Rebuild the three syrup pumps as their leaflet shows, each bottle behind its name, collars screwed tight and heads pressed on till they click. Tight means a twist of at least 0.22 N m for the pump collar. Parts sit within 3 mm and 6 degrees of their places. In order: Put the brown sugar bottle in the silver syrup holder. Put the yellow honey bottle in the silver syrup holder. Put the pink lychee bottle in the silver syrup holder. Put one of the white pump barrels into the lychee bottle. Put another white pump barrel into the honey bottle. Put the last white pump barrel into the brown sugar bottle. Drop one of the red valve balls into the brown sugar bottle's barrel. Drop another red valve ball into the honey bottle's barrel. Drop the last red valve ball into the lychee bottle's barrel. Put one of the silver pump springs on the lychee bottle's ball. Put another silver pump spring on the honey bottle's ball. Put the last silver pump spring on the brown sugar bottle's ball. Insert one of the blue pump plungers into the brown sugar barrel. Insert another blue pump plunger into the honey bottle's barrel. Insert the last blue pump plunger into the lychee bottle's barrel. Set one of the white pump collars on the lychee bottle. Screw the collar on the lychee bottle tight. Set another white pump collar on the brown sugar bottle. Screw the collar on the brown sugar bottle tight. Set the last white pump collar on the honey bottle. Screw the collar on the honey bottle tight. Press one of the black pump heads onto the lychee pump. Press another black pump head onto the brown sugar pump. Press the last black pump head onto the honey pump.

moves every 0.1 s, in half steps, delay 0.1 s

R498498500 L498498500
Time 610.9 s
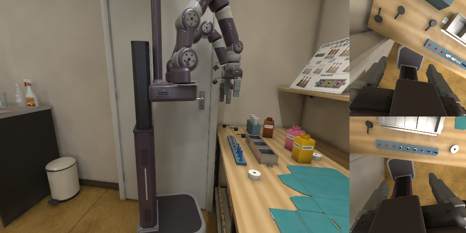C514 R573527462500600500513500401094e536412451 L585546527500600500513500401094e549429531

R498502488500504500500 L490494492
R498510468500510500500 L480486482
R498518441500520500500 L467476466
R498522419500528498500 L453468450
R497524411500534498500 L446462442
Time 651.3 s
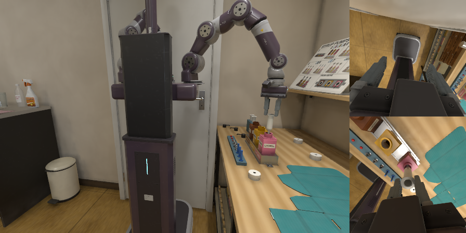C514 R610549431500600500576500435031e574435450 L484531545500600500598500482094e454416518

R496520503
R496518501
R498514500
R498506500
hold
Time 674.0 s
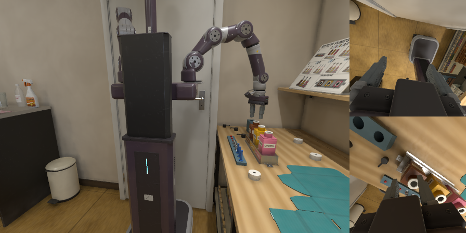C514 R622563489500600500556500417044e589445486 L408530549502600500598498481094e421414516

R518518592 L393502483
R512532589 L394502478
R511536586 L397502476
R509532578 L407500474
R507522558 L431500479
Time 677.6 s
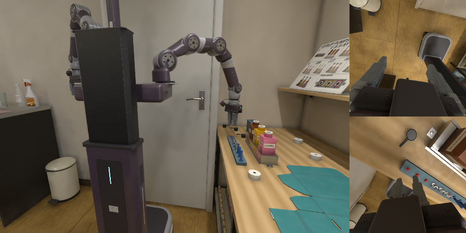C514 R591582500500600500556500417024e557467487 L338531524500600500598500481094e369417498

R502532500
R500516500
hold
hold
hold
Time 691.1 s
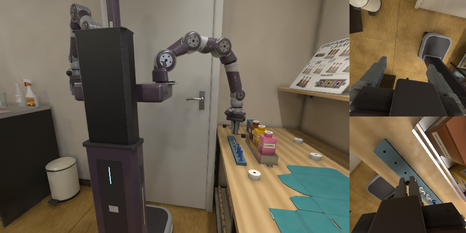C514 R589581478501600500576500435010e557460471 L338531524500600500598500481094e369417498

R533428432
R537440419
R540454415
R542466412
R540476406
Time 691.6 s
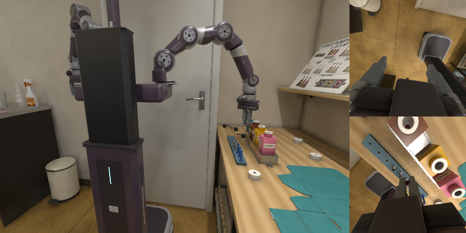C514 R599565458500600501576501435010e557452457 L338531523500600500598500481094e369417498

R538484405
R537492409
R533498418
R521506441
R511512465
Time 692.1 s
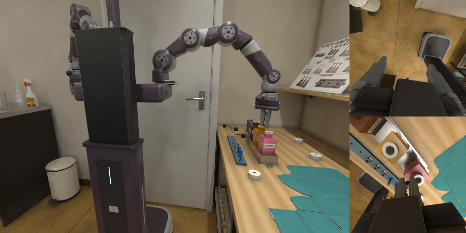C514 R609562434500600501576501435010e559459444 L338531523500600500598500481094e369417498

R505516485
R500520498
R498512500
hold
R498498500
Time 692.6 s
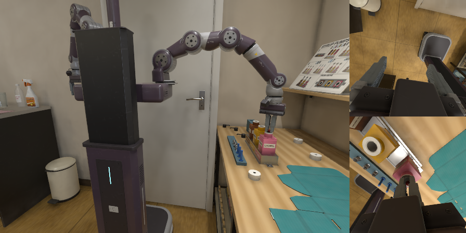C514 R610566430500600500576500435010e560463443 L338531523500600500598500481094e369417498

hold
R498498502500500500514
R498498502500500500510
hold
hold
hold
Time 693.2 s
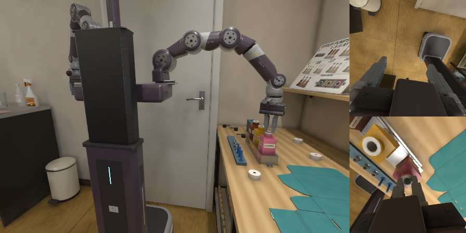C514 R610566431500600500576500435020e560463443 L338531523500600500598500481094e369417498

R491490506
R482484512
R463484528
R443492542500500500507
R436510547
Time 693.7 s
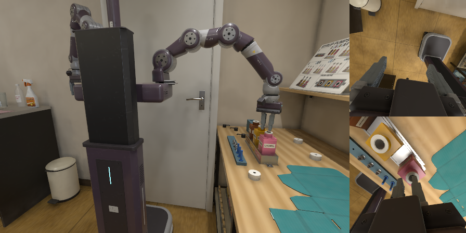C514 R604564435500600500576500435022e557455446 L338531523500600500598500481094e369417498

R436532547
R443554542
R450570536
R454572534
R457562529
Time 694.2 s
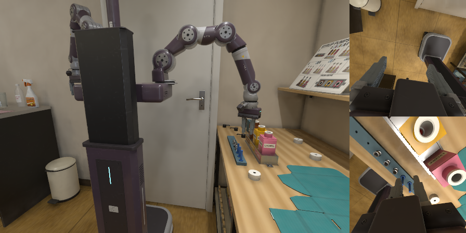C514 R589578446500600500576500435027e557460451 L338531523500600500598500481094e369417498

R462542524
R473522516
R485508507
hold
hold
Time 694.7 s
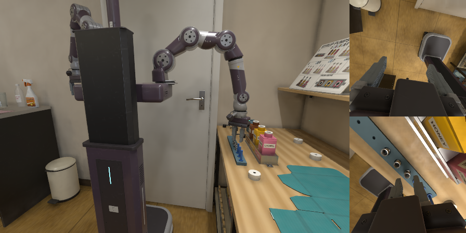C514 R582586451500600500576500435027e557463453 L338531523500600500598500481094e369417498

hold
R500514500
R498530500
R498534500
R498530500
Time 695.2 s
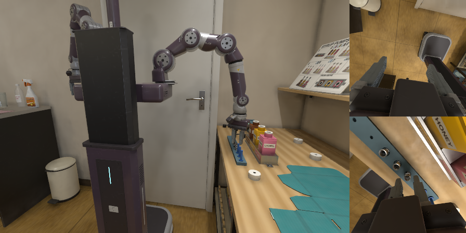C514 R582592451500600500576500435027e559468453 L338531523500600500598500481094e369417498

R498522500
R500514500
R500506498
hold
R498500500
